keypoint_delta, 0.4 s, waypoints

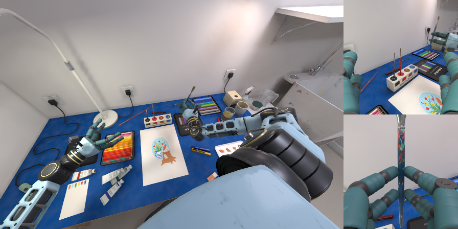R 90 488 522, -17 0 99, 93 33 16, 5, tips 19 -10 131, 19 11 131, -19 11 131, -19 -10 131. L -284 445 295, 55 0 83, 83 0 -55, 112, tips 19 66 131, 19 -66 131, -19 -66 131, -19 66 131. Base. Head -34 49. Camera 720, 0 75 66, 100 0 0

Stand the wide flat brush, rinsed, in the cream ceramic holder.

R471509499493504498486495498t500505498i500493497m500495498r500504498 L500500500 B500500500
